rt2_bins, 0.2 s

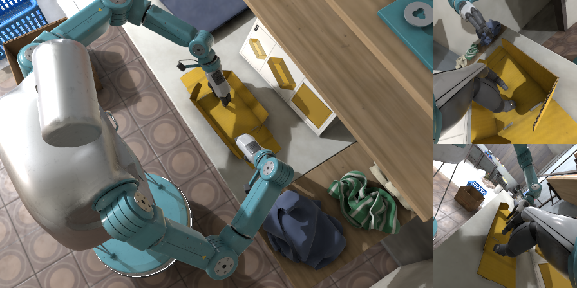R 444 -171 878, 2 26 -97, 6 96 26, 18, tips 15 24 125, 15 70 126, 6 44 74. L 499 46 817, 0 0 -100, -5 100 0, 18, tips 15 -24 125, 15 -71 126, 6 -43 74. Base. Camera 173 -546 2155, 16 32 -93, 83 -55 -5

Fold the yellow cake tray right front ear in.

0 105 123 117 129 129 141 208 128 128 128 128 128 128 128 128 128 128 128 128 128 128 128 197 129 128 127 128 128 128 128 128 128 128 128 128
